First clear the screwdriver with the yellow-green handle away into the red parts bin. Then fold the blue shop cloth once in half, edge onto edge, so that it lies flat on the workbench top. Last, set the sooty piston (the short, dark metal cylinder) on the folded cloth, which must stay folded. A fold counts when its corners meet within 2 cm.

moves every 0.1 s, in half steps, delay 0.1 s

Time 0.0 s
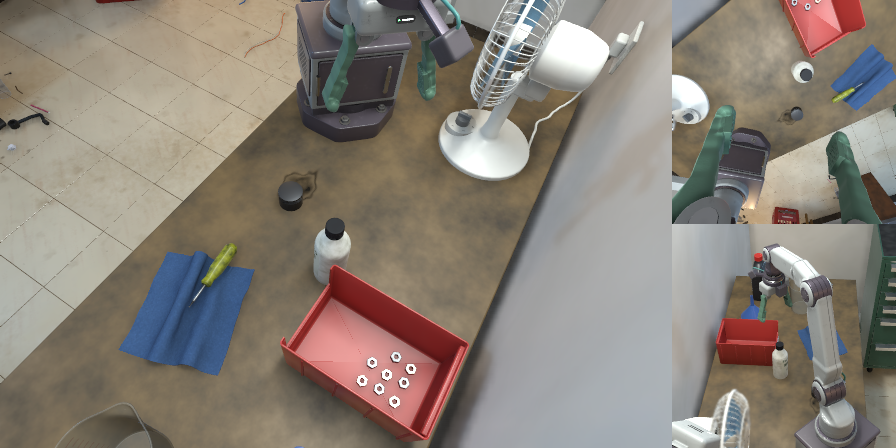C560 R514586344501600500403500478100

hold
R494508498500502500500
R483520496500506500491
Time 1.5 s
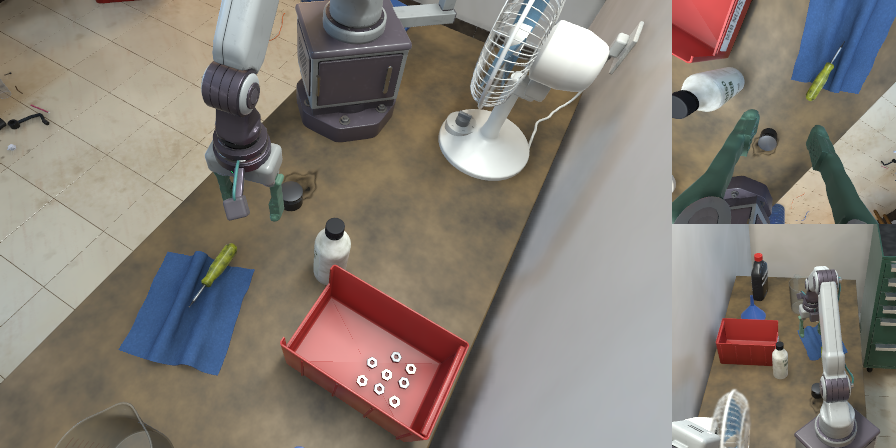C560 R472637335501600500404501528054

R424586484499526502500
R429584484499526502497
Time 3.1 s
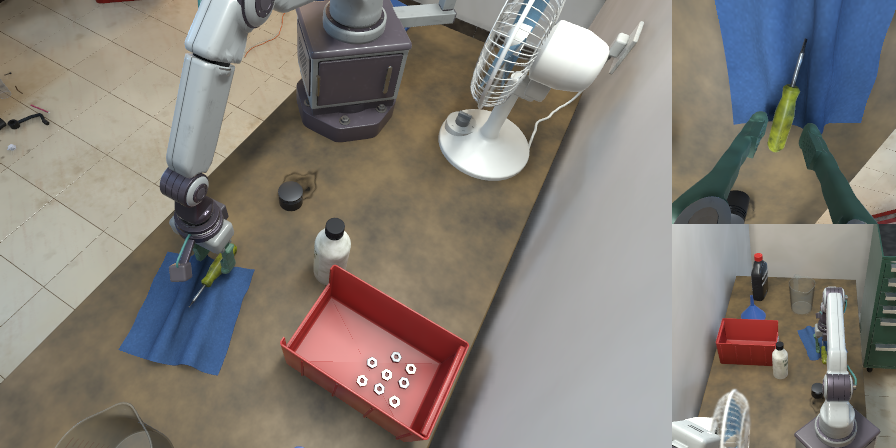C560 R454673331500600500411500545037

R501536498
R500524500
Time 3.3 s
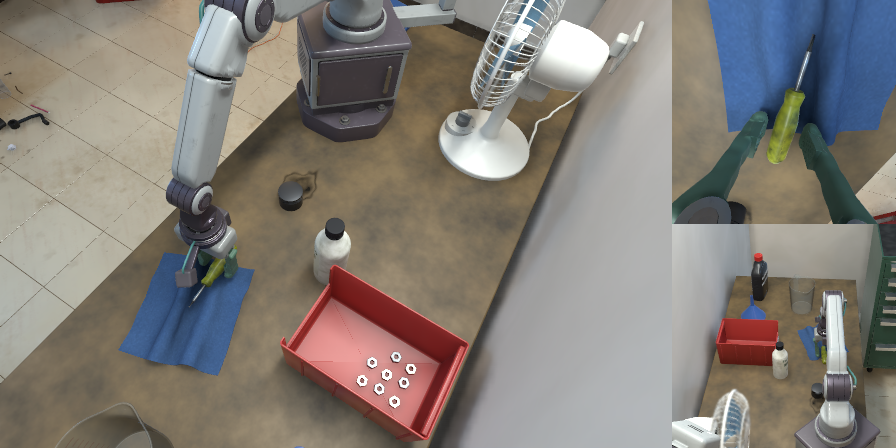C560 R454677331500600500411500545037

R500514500
hold
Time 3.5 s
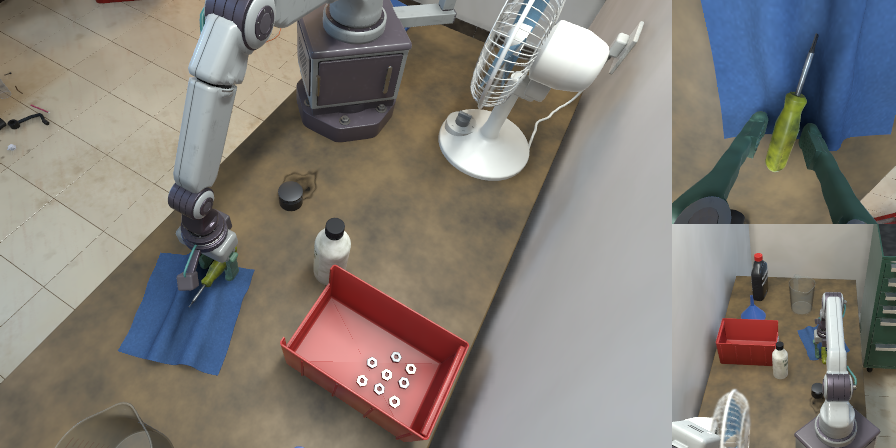C560 R454680330500600500411500545037

R502508501500500500490
R502510501500500500490
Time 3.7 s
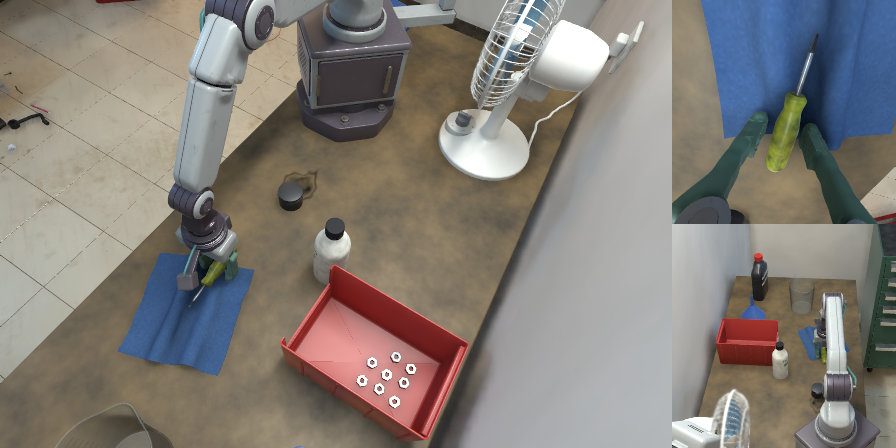C560 R454680330500600500411500545037

R501508503500500500490
R501508503502500501490
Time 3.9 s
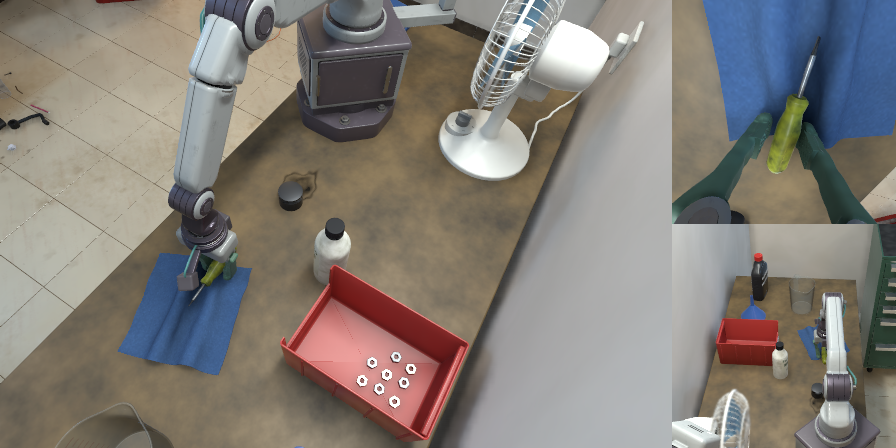C560 R454680330500600499410500545028

R501508503502500501490
R501508503500500500490
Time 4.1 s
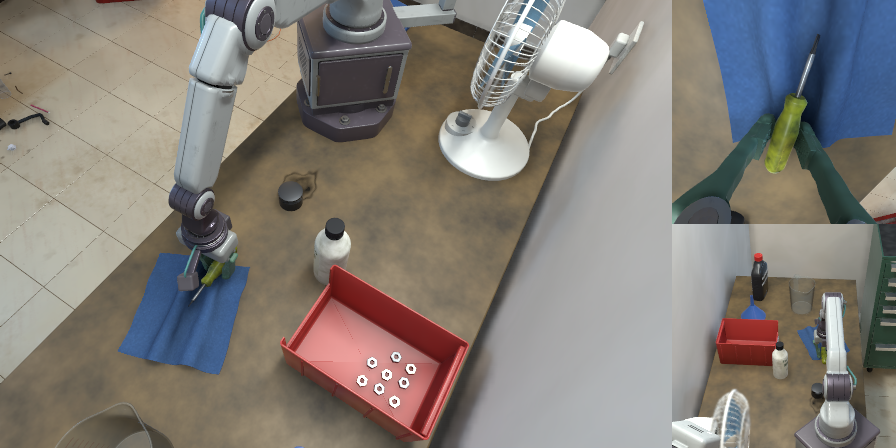C560 R454680330500600500410500545021

R501508503500500500490
R501508503500500500490
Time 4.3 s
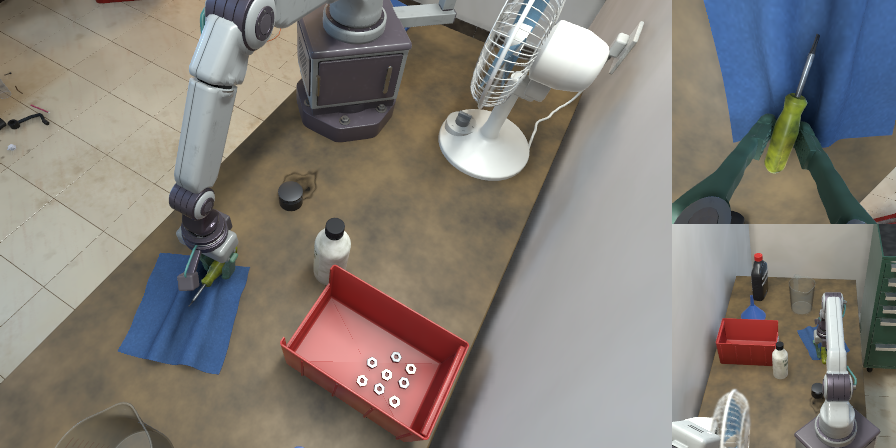C560 R454680330500600499410500544021

R501502503
R501494503
R502474501
